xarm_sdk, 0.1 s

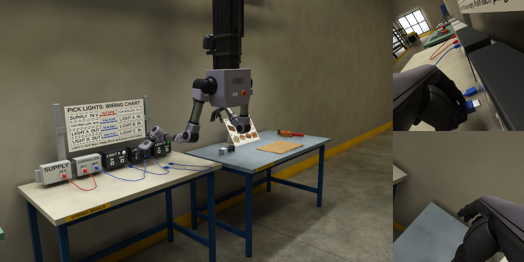R 386 -271 245, 0 0 -100, 100 0 0, 96, tips 15 -12 123, 26 105 124, 5 106 125, -16 106 122, -40 102 103. L 445 480 68, 24 12 -96, 17 -98 -9, 8, tips 14 -35 124, 21 -58 126, 5 -56 125, -12 -42 56, -28 -39 51. Base. Camera -1454 1645 677, 73 -66 -19, -68 -74 -3
right.set_servo_cartesian([385.5, -270.6, 245.2, 179.9, 0.0, 90.0])
right.set_gripper_position(850)
right.move_thumb(15.0, -12.1, 123.0)
right.move_index(25.9, 105.5, 124.4)
right.move_middle(5.0, 106.4, 125.3)
right.move_ring(-16.1, 106.2, 121.7)
right.move_little(-39.7, 102.0, 103.2)
left.set_servo_cartesian([445.3, 480.4, 67.7, -174.9, -14.7, 8.3])
left.set_gripper_position(67)
left.move_thumb(13.5, -34.6, 123.7)
left.move_index(21.4, -58.2, 126.0)
left.move_middle(5.0, -56.0, 125.4)
left.move_ring(-11.7, -41.9, 56.2)
left.move_little(-27.6, -39.3, 51.0)
base.move(0.0, 0.0, 0.0)

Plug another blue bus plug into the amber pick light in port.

right.set_servo_cartesian([384.7, -270.2, 244.8, 180.0, 0.0, 90.0])
right.move_thumb(15.0, -12.0, 123.1)
right.move_index(25.9, 105.4, 124.4)
right.move_ring(-16.1, 106.2, 121.8)
left.set_servo_cartesian([455.2, 480.9, 67.9, -174.9, -14.7, 8.2])
left.set_gripper_position(0)
left.move_thumb(20.3, -71.6, 105.5)
left.move_index(19.4, -36.2, 115.7)
left.move_middle(5.0, -37.4, 114.8)
left.move_ring(-11.5, -41.1, 56.6)
left.move_little(-27.2, -39.0, 51.8)
